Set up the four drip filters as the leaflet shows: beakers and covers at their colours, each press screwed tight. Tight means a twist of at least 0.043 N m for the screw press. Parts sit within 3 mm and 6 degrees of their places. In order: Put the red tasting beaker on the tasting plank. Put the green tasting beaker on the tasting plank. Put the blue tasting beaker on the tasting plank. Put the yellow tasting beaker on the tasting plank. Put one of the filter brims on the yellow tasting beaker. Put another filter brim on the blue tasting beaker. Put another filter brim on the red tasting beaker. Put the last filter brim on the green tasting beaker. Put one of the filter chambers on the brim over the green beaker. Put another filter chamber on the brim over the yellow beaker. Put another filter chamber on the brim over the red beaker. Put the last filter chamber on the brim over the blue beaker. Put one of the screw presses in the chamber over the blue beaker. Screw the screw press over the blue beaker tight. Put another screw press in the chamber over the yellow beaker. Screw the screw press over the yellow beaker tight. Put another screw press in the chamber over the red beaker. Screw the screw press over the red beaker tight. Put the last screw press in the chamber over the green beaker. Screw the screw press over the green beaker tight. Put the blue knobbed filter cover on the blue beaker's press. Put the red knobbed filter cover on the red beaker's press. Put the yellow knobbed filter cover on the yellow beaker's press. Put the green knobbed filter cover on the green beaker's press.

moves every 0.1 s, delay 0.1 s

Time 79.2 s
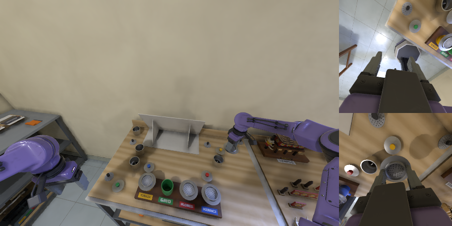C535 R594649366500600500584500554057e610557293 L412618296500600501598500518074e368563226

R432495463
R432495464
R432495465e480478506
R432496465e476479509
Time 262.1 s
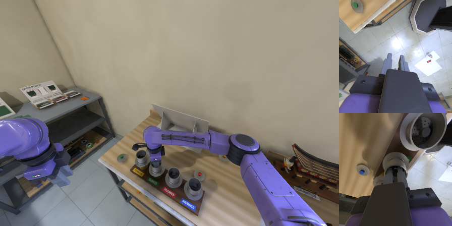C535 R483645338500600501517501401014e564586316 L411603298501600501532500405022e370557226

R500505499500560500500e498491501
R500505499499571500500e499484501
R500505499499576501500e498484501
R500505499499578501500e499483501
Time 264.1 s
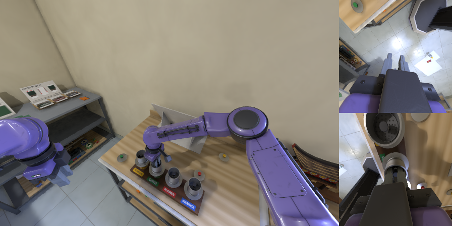C535 R483645336500600500561500580014e555554313 L411603298501600501532500405022e370557227

R500505499499578500500e480479488
R501505499500578500500e479479487
R501505499500578500500e478480486
R501505499500578500500e476481484
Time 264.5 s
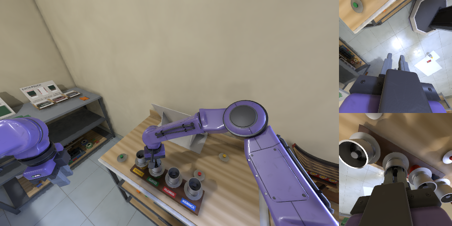C535 R482645336500600500600500507014e549547309 L411603298501600501532500405022e370557226

R500505499499578500500e475482483
R500505499499578500500e473484482
R500504500499579500500e473485481
R500503500500578500500e473487480
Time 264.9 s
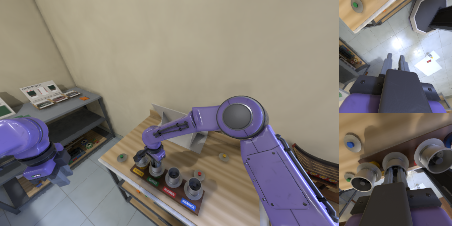C535 R482645337500600500571501430014e542541304 L411603298501600501532500405022e370557226

R500502500500574500500
R500501500500555500500
hold
hold
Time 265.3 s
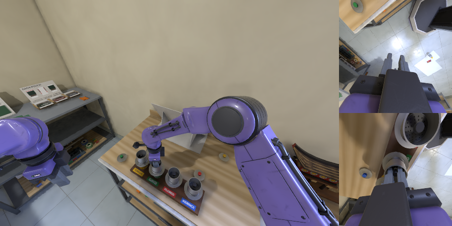C535 R483644338500600500499500400014e534536297 L411603298501600501532500405022e370557226

R500502500500504500500
hold
hold
R500501500500500500514
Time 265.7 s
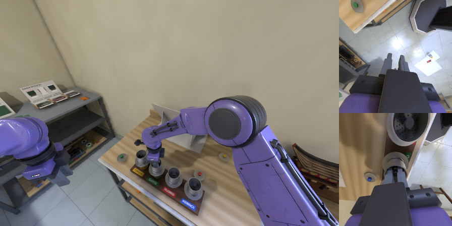C535 R483644338500600500488500401014e533536296 L411603298501600501532500405022e370557226

R500501500500500500507
R500501500
hold
R500500499500487500500
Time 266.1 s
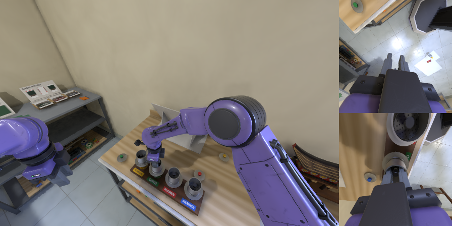C535 R483645338500600500488500401021e533536296 L411603298501600501532500405022e370557226

R500499499500464500500e514504511
R500499499500441500500
R501500500500427500500
R501500500500422500500e527516521
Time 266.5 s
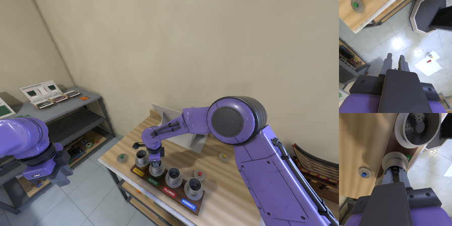C535 R483645337500600500517500401021e536537299 L411603298501600501532500405022e370557226

R500500500500421500500
R500500500500421500500e528521520
R500500501500421500500
R500500501500421500500e525524518
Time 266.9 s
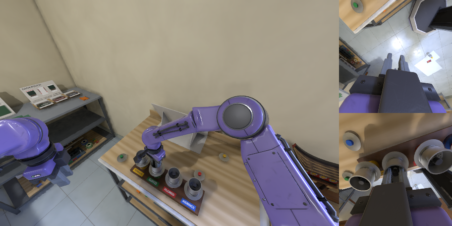C535 R482645336500600500586500449021e544542305 L411603298501600501532500405022e370557226

R500500501500420500500
R500500500500420500500
R500500500500420500500e519525513
R500500500500421500500
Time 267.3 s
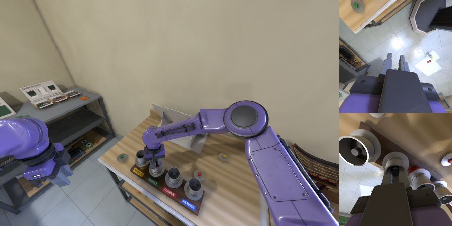C535 R482645336500600500594500534021e551549310 L411603298501600501532500405022e370557226

R500500500500421500500e517528511
R501500500500421500500
R501500500500420500500e514527508
R501500500500420500500
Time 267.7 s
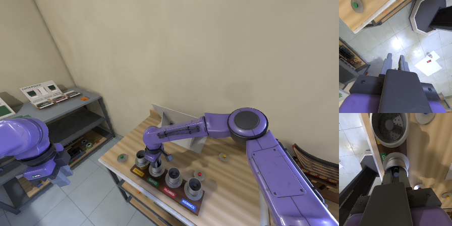C535 R483645335500600499534501594021e557558314 L411603298501600501532500405022e370557226

R500500500500420500500e510526506
R500500500500421500500
R500501500500421500500e508524504
R500501500500421500500
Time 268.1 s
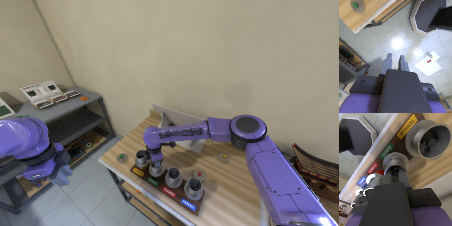C535 R484645336501600499449501586021e561565316 L411603298501600501532500405022e370557226

R500501500500420500500e506526503
R500500500500420500500
R500500500500420501500e507523501
R500500500500420501500e505522501
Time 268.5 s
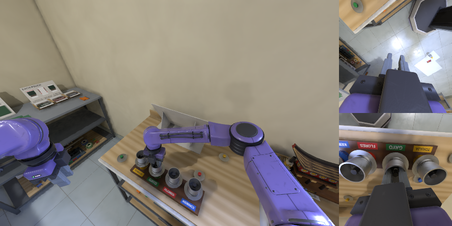C535 R484645336501600500401501516021e563573317 L411604298501600501532500405022e370557226

R500500500500420500500
R500499500500420500500e502521500
R500500500500421500500
R500500500500421500500e504523498
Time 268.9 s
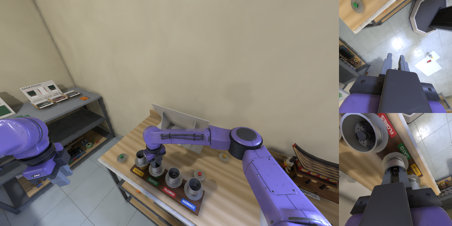C535 R484644337501600500425501434021e564579317 L411603298501600501532500405022e370557226

R500499500500420501500
R501500500500433500485
R501501500500457500500e500511499
R500500500500479500500
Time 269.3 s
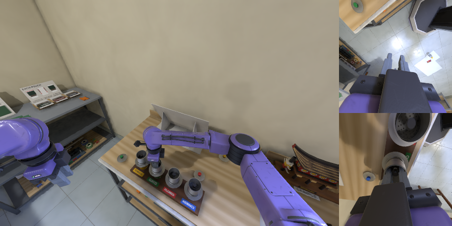C535 R483645337500600500501500400015e564586316 L411604298501600501532500405022e370557226

hold
R500502500500505500500
R500504500500517500500
R500505499500535500500e499494501
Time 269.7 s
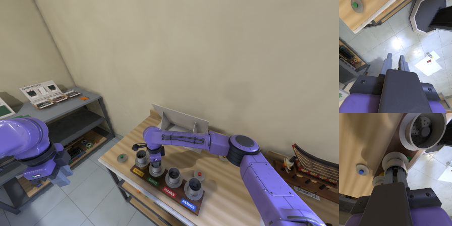C535 R483645337500600500518500402015e565587316 L411603298501600501532500405022e370557226

R500505499500553500500e499492501
R500505500500567500500e500488501
R501505500500574500500e500484501
R501505500500577500500e499481501
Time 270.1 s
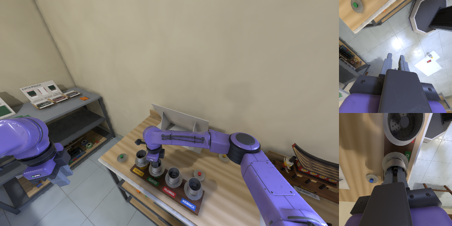C535 R483645338500600501471501404015e564584317 L411603298501600501532500405022e370557226

R501505500500578500500e497483502
R500505500499578500500e497482500
R500505500499578500500e495482500
R500505500499579500500e494482500
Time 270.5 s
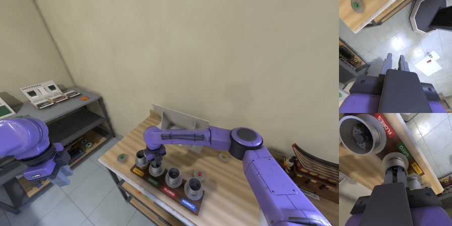C535 R484645337500600501410500457015e564578317 L411603298501600501532500405022e370557227

R500505500499579499500e494481499
R500505500499579500500e492481499
R500505500500578500500e493480498
R500505500500578500500e492478497
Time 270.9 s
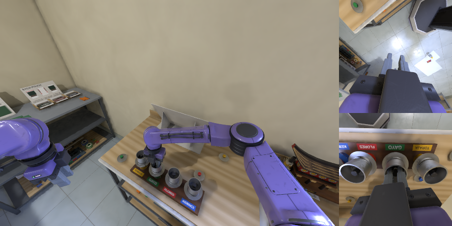C535 R484645337500600500408500540015e562572317 L411603298501600501532500405022e370557227

R500504500500578500500e491479497
R500504500499578500500e490479496
R500504500499578500500e490478495
R500504500499579500500e489478494
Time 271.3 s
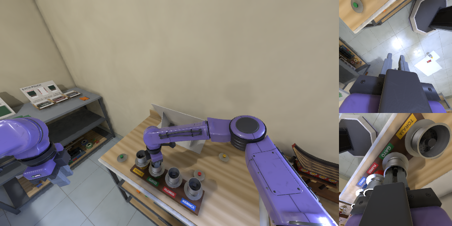C535 R484645336500600500470500595015e560564316 L411603298501600501532500405022e370557227

R500504499500579500500e487478494
R500504499500579500500e487478493
R501504500500578500500e486478492
R501505500499578501500e484477490
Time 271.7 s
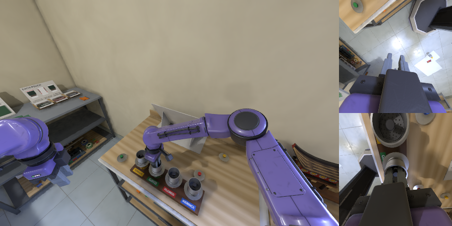C535 R483645336500600500552500585015e556557314 L411603298501600501532500405022e370557226

R501505500499578500500e482477489
R501505500500579500500e480478488
R501505500500579500500e479479487
R501505500500578500500e478480486
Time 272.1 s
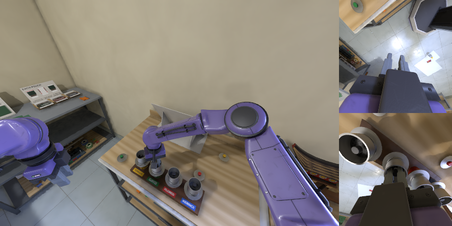C535 R482645336500600500598500517015e551549310 L411603298501600501532500405022e370557227

R500505500500578500500e476481484
R500505500500578500500e474482483
R500504500500579500500e473483482
R500503500500579500500e473484481
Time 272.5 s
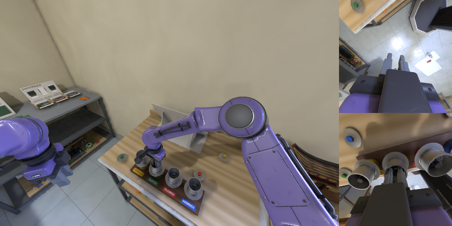C535 R482645337499600500578501438015e544542305 L411603298501600501532500405022e370557227

R500502500500578500500
R500501500500565500500
R500501500500543500500
hold
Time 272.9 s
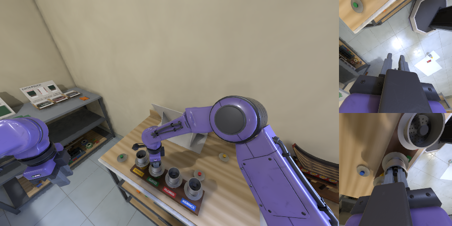C535 R483645337500600500507500400015e536537299 L411603298501600501532500405022e370557226

hold
hold
hold
R500501500500501500514
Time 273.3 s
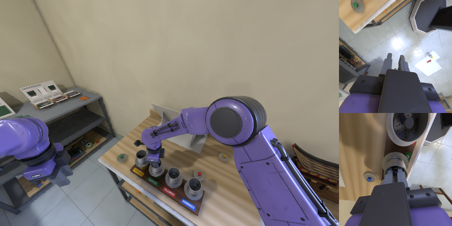C535 R483645337500600501488501401015e534536297 L411603298501600501532500405022e370557226

R500501500500501500507
hold
hold
R501500500500496500500
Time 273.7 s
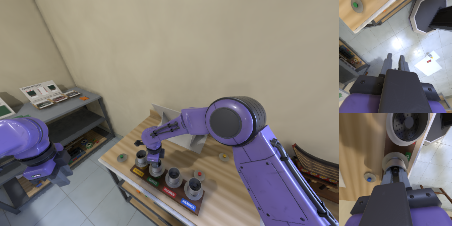C535 R483645337500600500488500401022e534536297 L411603298501600501532500405022e370557226

R501500500500476500500
R500499500500453500500e519508514
R500499500500434500500
R501499501500425500500
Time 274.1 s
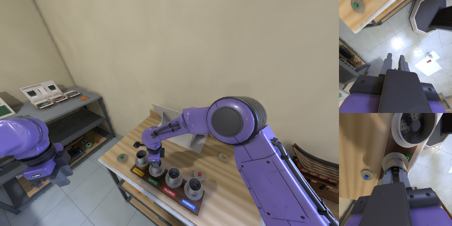C535 R483645337500600500507500400022e536537299 L411603298501600501532500405022e370557226

R501500501500421500500e528518521
R501500500500420500500
R500500500500420500500
R500500500500421500500e524524517
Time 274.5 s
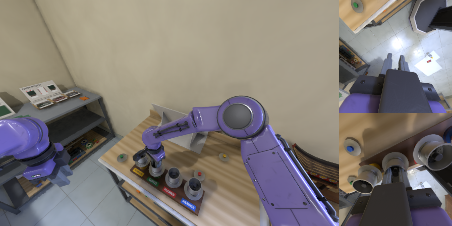C535 R482645337500600500580500439022e544542305 L411603298501600501532500405022e370557226

R500501500500421500500
R500501501500421500500
R500500501500421500500e519526513
R500500501500420500500
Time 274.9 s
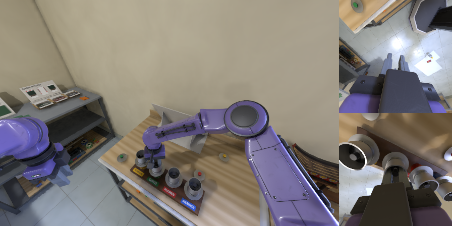C535 R482645336500600500597500522022e552549310 L411603298501600501532500405022e370557226

R500500500500420500500e517527511
R500500500500420500500
R500500500500421500500e514526508
R501500500500421500500
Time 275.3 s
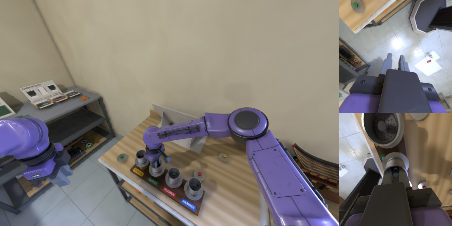C535 R483645335500600499545500590022e557557314 L411603298501600501532500405022e370557226

R501500500500421500500e511526506
R501501500500420500500
R500501500500420500500e508525504
R500500500500420500500
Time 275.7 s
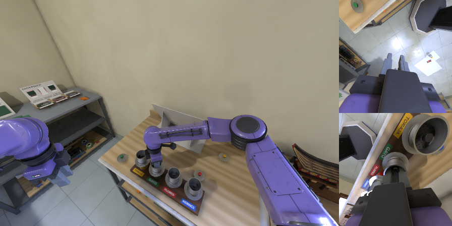C535 R484645336500600499460501592022e561565316 L411603298501600501532500405022e370557226

R500500500500420500500e508523502
R500500500500420500500
R500500500500420501500e505524502
R500500500500421501500
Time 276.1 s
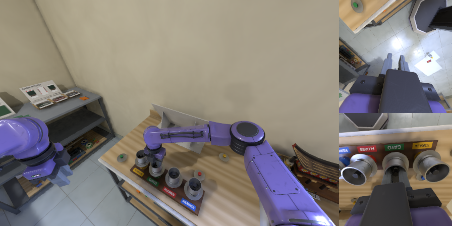C535 R484645337501600500404501527022e563572316 L411603298501600501532500405022e370557226

R500500500500421501500e506522500
R501500500501421500500e503522500
R500500500501420500500
R500499500501420500500e501522499
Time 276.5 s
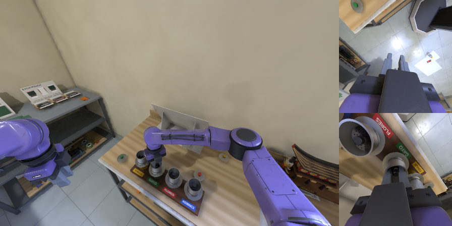C535 R484645337500600500417500444022e564580317 L411603298501600501532500405022e370557226

R500499500500420500500
R500500499500424500485e500520498
R500501499500445500500
R500500500500468500500
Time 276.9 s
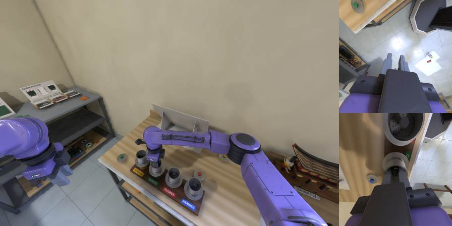C535 R483645337500600501490501400015e565586316 L411603298501600501532500405022e370557226

hold
R500501500500498500500
R500504500500511500500
R500507500500525500500
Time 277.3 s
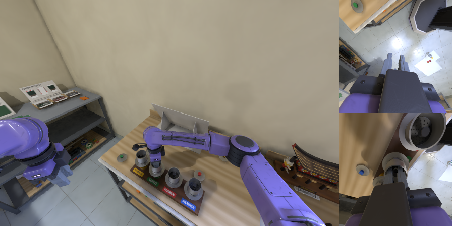C535 R483645337500600501518501402015e565588316 L411603298501600501532500405022e370557226

R500508500500544500500e498494501
R500508500499560500500e499492501
R500508500499570500500e499490501
R500508500499575500500e499487501
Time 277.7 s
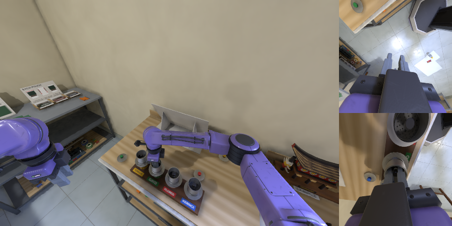C535 R483645338500600501480501402015e564585317 L411603298501600501532500405022e370557227

R500507500500577500500e498486501
R500507500500577500500e498484501
R500507501500577500500e498484500
R500507501500577500500e496483500
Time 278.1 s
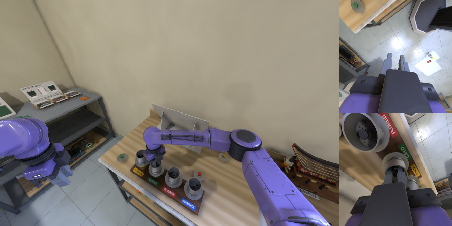C535 R484645338500600501415501448015e564580317 L411603298501600501532500405022e370557227

R500507501499577500500e495484500
R500507501500577500500e496482499
R501507501500577500500e495483499
R501507501500577500500
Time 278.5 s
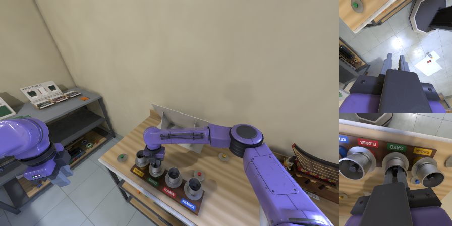C535 R484645337500600500404500528015e563574317 L411603298501600501532500405022e370557227

R501507501499577500500
R501507501499577500500e492479497
R501507501499577500500e491481497
R501507501500577500500e491481496
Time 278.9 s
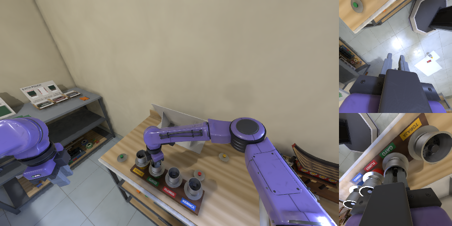C535 R484645336500600500456500590015e561566316 L411603298501600501532500405022e370557227

R501507501499577500500e489482496
R501507501499577500500e488481495
R501507500499577500500e487480494
R501507500500578500500e485479493
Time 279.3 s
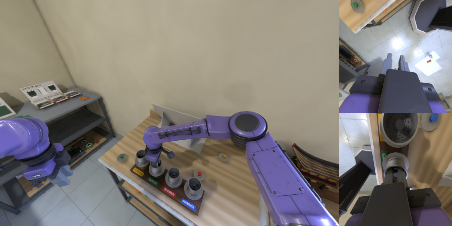C535 R483645336500600500538500593015e558560315 L411603298501600501532500405022e370557227

R501507500500577500500e484479492
R501507500499577500500e482478490
R501507500499577500500e481479489
R501507500499577500500e480480488
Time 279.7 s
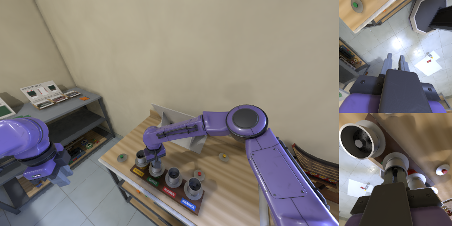C535 R482645336499600500594501534015e553552312 L411603298501600501532500405022e370557227

R501507500500577500500e479481487
R501507500500577500500e477481486
R501507500500577500500e475482485
R501507500499577500500e474483484
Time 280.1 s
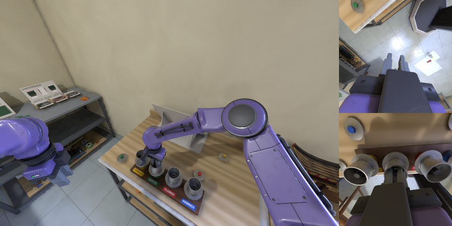C535 R482645337499600500588501453015e547545308 L411603298501600501532500405022e370557227

R500507500499578500500e473485483
R500507500499574500500e468485478
R500507500500554500500e472489481
R500501501500484500500e507504505
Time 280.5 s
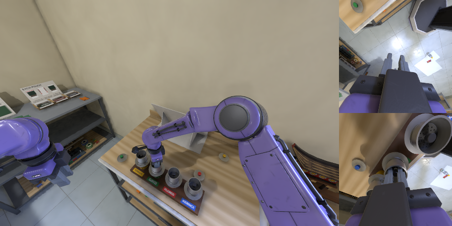C535 R482645338499600500525500403015e539539302 L411603298501600501532500405022e370557227

hold
hold
R501501502
hold
